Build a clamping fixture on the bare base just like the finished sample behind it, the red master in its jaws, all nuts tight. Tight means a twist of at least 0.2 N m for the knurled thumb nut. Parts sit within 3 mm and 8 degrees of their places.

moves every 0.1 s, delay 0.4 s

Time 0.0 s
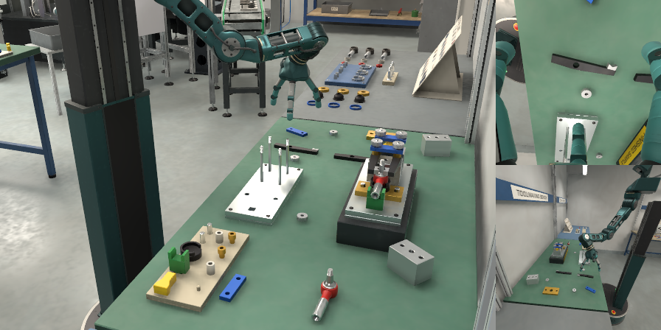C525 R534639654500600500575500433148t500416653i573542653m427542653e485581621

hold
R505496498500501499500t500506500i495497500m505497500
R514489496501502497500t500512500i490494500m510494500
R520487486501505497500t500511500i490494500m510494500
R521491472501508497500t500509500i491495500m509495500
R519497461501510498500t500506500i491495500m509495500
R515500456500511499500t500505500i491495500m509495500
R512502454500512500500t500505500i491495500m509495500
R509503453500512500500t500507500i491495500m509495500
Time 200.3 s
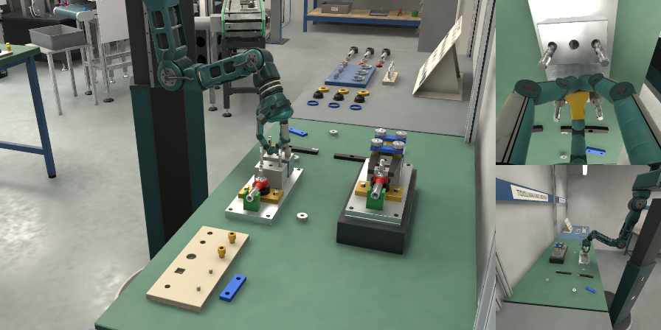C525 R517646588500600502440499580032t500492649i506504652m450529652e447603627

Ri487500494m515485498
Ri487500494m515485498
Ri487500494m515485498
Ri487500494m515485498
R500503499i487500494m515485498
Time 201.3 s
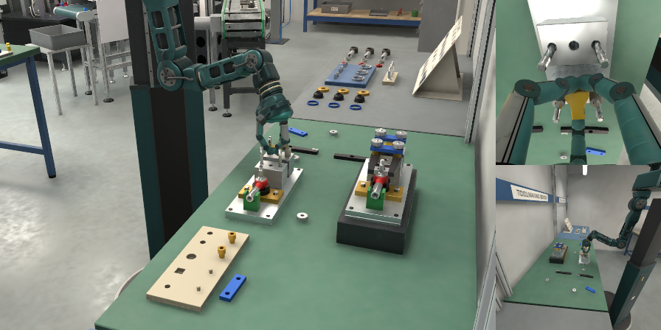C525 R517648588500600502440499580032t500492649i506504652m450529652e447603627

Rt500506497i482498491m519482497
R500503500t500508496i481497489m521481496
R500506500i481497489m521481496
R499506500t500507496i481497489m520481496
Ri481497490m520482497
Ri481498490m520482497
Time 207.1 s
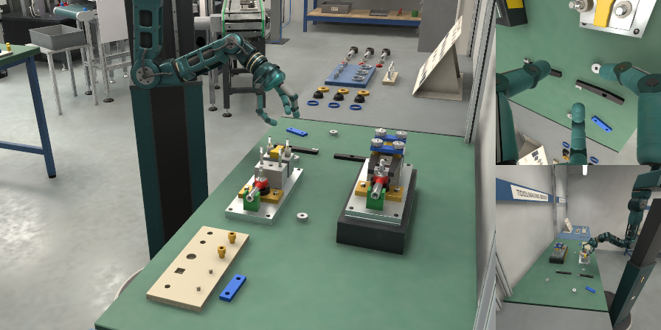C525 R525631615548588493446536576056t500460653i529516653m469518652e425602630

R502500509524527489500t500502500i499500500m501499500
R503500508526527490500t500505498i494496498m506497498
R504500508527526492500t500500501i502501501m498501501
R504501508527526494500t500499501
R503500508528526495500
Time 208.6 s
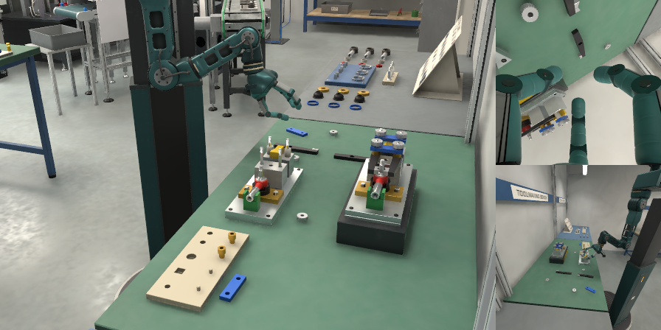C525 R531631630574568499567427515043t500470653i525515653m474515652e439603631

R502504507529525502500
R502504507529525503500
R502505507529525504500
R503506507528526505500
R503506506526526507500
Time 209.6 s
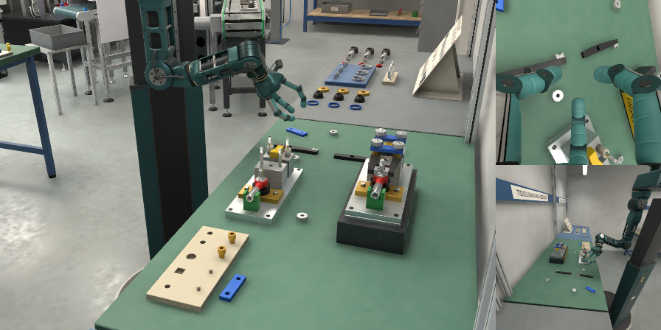C525 R534636637566575504524484404043t500470653i525515653m474515652e437603631

R504516506512524521500
R505522507507518526500
R506531507501510531500
R506538506498502531500
R503537503498499520500
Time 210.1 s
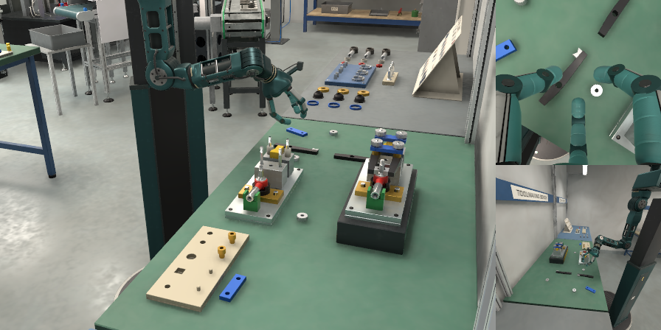C525 R535642641545589504471519406043t500470653i525515653m474515652e441603631

R500531501499499509500
R498518501
hold
hold
hold
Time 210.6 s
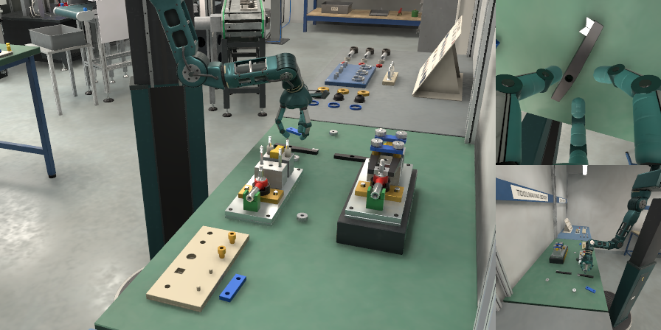C525 R536660643501600501455501411043t500470653i525515653m474515652e462600630

hold
hold
R501500500
hold
hold
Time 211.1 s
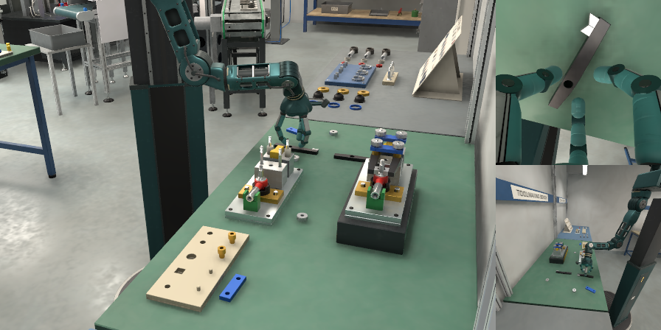C525 R536663643500600500455500411043t500470653i525515653m474515652e462600630

hold
hold
R500507499
R499513499499500500500
R499514499
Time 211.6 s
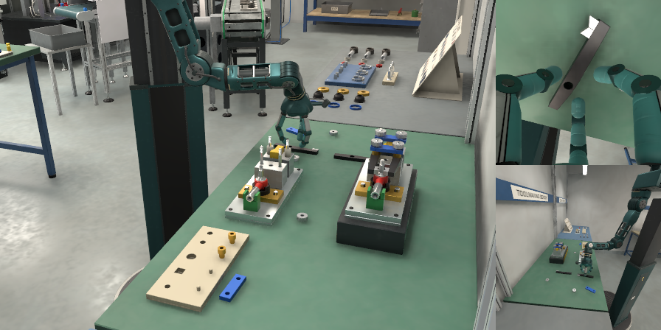C525 R536663643500600500455501411043t500470653i525515653m474515652e462600630

R499512500
R500508500
hold
hold
Rt500503500i497499500m502499500
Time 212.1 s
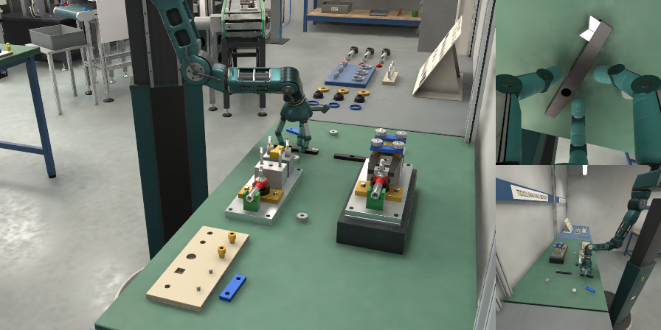C525 R536669643500600500455500411043t500470653i525515653m474515652e463600630

Rt500506500i496497500m504498500
hold
Rt500506500i495497500m504498500
Rt500506500i495497500m504498500
Rt500506500m504498500
Rt500500499i495497500m505497500
Ri499500500
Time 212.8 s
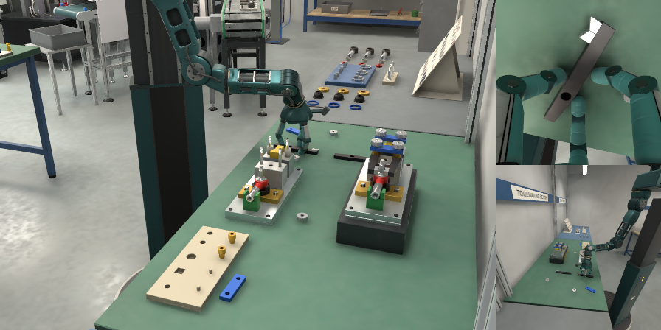C525 R536669643500600500455500411034t500475653i522513653m477513652e463600630

Rt500500499m506497499
Ri498499499m502499499
Rt500507498i492495497m507496497
Rt500511496i487492494m512493494
Rt500514495i485491492m516491492
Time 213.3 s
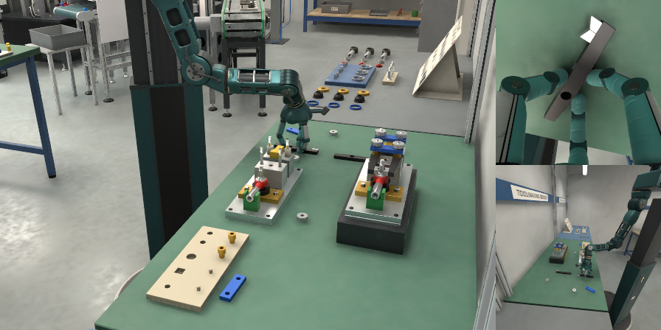C525 R535669643500600500455500411027t500476653i517510653m482511653e463600630

Rt500513494i487493493m513492493
Rm510494494
Rt500514494i491494494m509494495
Rm508495496
R500498500i492494495m507494496
R500488500i492494495m507494496
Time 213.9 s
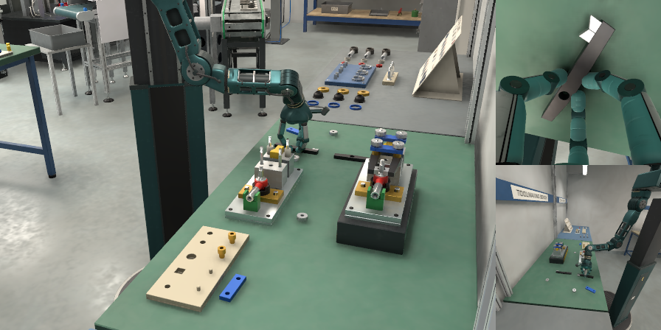C525 R536669643500600500455500411018t500476653i511507651m487508651e463600630

R500475500i493494495m507494496
R500460498i493493496m506494496
R498450496500501500500i493493496m506494497
R496446492500503500500i493493496m506493497
R494448488500506500500i494492495m505493496
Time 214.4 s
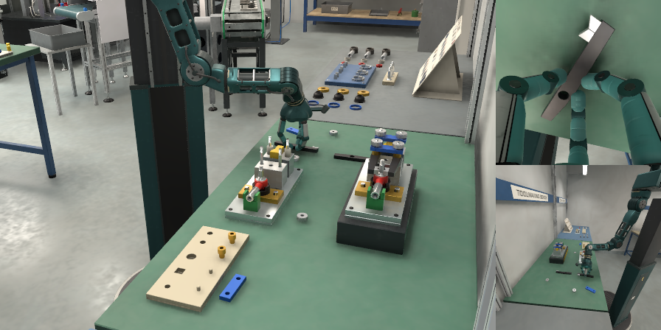C525 R536664643500600500455500411018t500476653i511506650m487508650e462600630

R491454481500512501500i494492495m505493496
R488461474500516501500t500515493i494492495m505492496
R486474471500518501500i495492496m504492497
R485486470500519501500i495491496m504492497
R485493470500519500500i495491496m504492497
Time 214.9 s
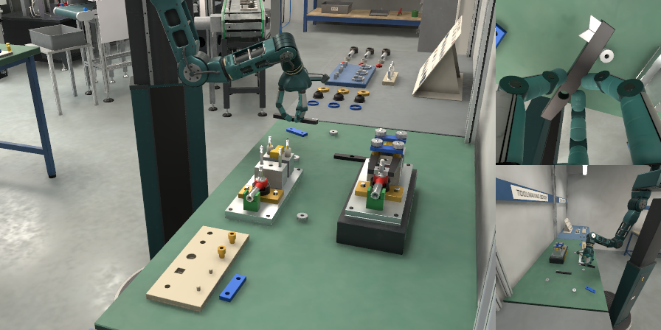C525 R533637637501600500447500416018t500476653i511506650m487507650e461601629

R486496470499518500500i495491496m504492497
R486498472499518500500i496491496m503492497
R487498473500519500500t500516493i496491496m503492497
R487498473500518500500i496491496m503492497
R487498473499518500500i496491496m503491497
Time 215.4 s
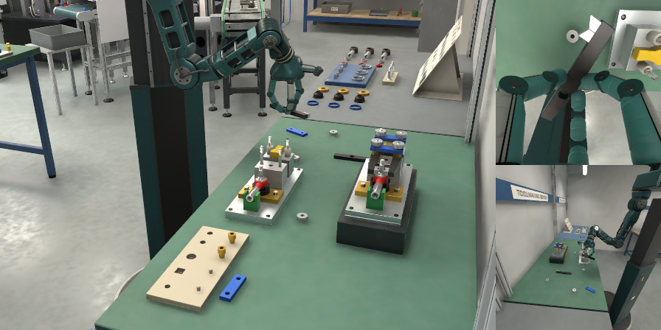C525 R525630621500600500421500438018t500476653i511506651m487508651e455602626

R487498473499518501500i496491496m502491497
R487497473499519500500i497491496m502491497
R487498473499519500500i497491496m502491497
R487498473500518500500i497490497m502491497
R486498473500518500500i497490497m502491497
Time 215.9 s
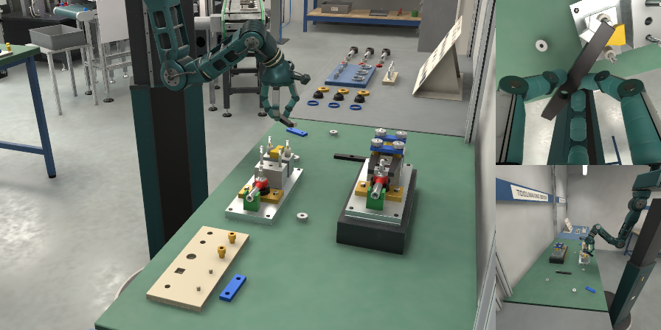C525 R519629606500600500405500469018t500476653i511506651m487508651e449603626

R486498472499518500500i497490497m502491497
R486499471499518500500i497490496m502491497
R485500469499518500500i497490496m502491497
R485506469499517500500i497490496m502491497
R486512471499515500500i497490497m502491498
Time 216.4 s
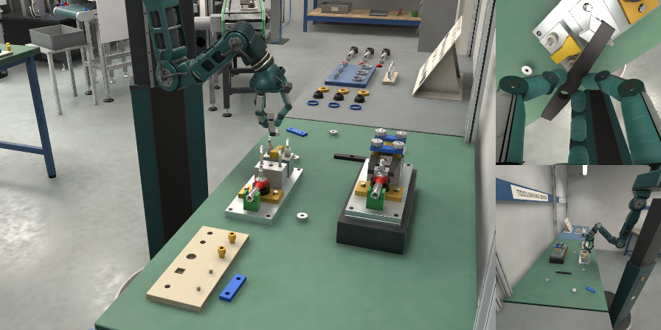C525 R511628591500600500400500504018t500476653i511507651m487508651e447603625

R491516482500510501500t500517493i497490497m502491498
R497515494i497490497m502491498
R500509500i497490496m502491497
R500502501i497490496m502491497
Ri497490496m502491497
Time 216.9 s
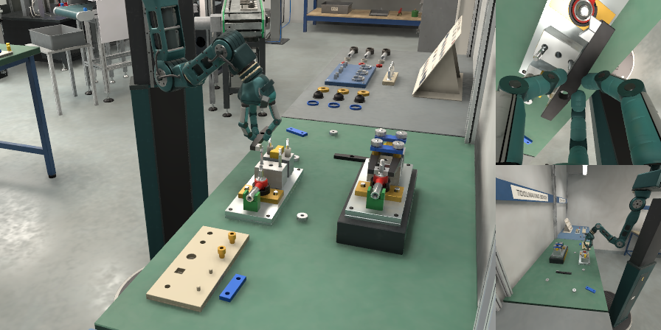C525 R505633576499600500405500532018t500476653i511507651m487508651e445603624

Ri497490496m502491497
Ri497490496m502491497
Ri497490496m502491497
R499499500i497490496m502491497
Ri497490496m502491497
Ri497490496m502491497
